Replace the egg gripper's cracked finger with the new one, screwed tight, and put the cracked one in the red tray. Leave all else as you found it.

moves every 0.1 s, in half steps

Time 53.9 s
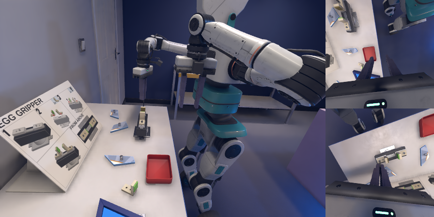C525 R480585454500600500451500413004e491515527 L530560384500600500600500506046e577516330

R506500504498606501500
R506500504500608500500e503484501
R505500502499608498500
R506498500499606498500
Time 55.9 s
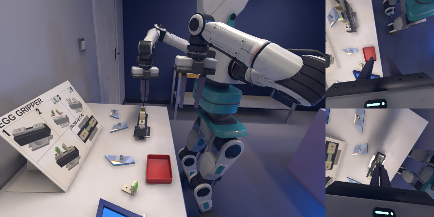C525 R483585450500600500594500534004e495501522 L530560384500600500600500506046e577516330

R500500500500502500500
hold
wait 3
R498500505
R498502510
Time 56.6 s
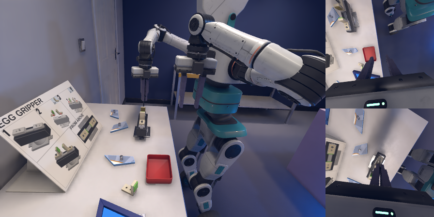C525 R483585450500600500594500534004e495501523 L530560384500600500600500506046e577516330

R498502510
R498502505
R498504501
R500504500
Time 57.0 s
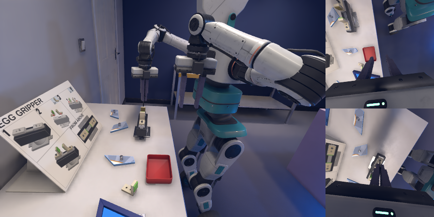C525 R482585451500600500594500534004e495501524 L530560384500600500600500506046e577516330

R500506500
R500506500500494500500
R503504501500456500500
R505502502500414500500
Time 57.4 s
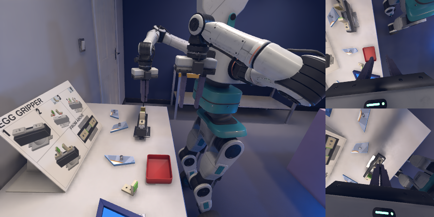C525 R483586452500600500584500555004e494502524 L530560384500600500600500506046e577516330

R505500502500396500500
R504500505500394500500
R505500507498394501500
R500500506499394498500
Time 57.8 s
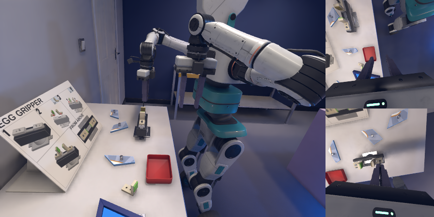C525 R483586453499600500518500598004e493506526 L530560384500600500600500506046e577516330

R500500506499394498500
R500500506500392500500e499508507
R498500505500392500500
R498500505500394500500
